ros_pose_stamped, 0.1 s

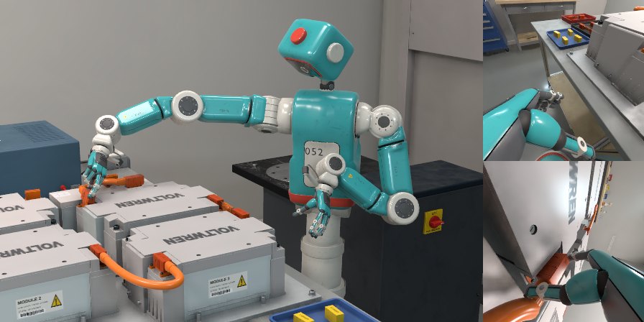R 362 -513 1005, 36 -51 -78, 76 65 -7, 61, tips 28 0 81, 13 71 81, 7 70 82, -6 27 43, -14 26 39. L 244 -4 925, 34 -66 -67, -69 -66 30, 63, tips 10 8 81, 14 -69 82, 3 -70 83, -8 -70 80, -19 -69 68. Camera 2035 298 1588, -93 -24 -27, -25 97 0
right_pose: {position: {x: 0.3615, y: -0.5125, z: 1.0050}, orientation: {x: 0.386, y: 0.860, z: -0.168, w: 0.286}}
right_gripper: {position: 0.0612}
right_thumb: {thumb_x: 0.0285, thumb_y: -0.0004, thumb_z: 0.0809}
right_index: {index_x: 0.0133, index_y: 0.0711, index_z: 0.0814}
right_middle: {middle_x: 0.0071, middle_y: 0.0704, middle_z: 0.0823}
right_ring: {ring_x: -0.0062, ring_y: 0.0269, ring_z: 0.0432}
right_little: {little_x: -0.0141, little_y: 0.0255, little_z: 0.0390}
left_pose: {position: {x: 0.2437, y: -0.0042, z: 0.9250}, orientation: {x: 0.861, y: -0.309, z: 0.295, w: 0.277}}
left_gripper: {position: 0.0634}
left_thumb: {thumb_x: 0.0099, thumb_y: 0.0076, thumb_z: 0.0813}
left_index: {index_x: 0.0139, index_y: -0.0694, index_z: 0.0821}
left_middle: {middle_x: 0.0026, middle_y: -0.0697, middle_z: 0.0827}
left_ring: {ring_x: -0.0083, ring_y: -0.0702, ring_z: 0.0802}
left_little: {little_x: -0.0186, little_y: -0.0686, little_z: 0.0676}

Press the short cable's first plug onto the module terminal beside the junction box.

right_pose: {position: {x: 0.3566, y: -0.5202, z: 1.0023}, orientation: {x: 0.373, y: 0.863, z: -0.183, w: 0.287}}
right_gripper: {position: 0.0629}
right_thumb: {thumb_x: -0.0105, thumb_y: -0.0228, thumb_z: 0.0676}
right_index: {index_x: 0.0119, index_y: 0.0456, index_z: 0.0849}
right_middle: {middle_x: 0.0085, middle_y: 0.0655, middle_z: 0.0823}
right_ring: {ring_x: -0.0062, ring_y: 0.0268, ring_z: 0.0429}
right_little: {little_x: -0.0139, little_y: 0.0255, little_z: 0.0390}
left_pose: {position: {x: 0.2432, y: -0.0049, z: 0.9251}, orientation: {x: 0.861, y: -0.308, z: 0.295, w: 0.278}}
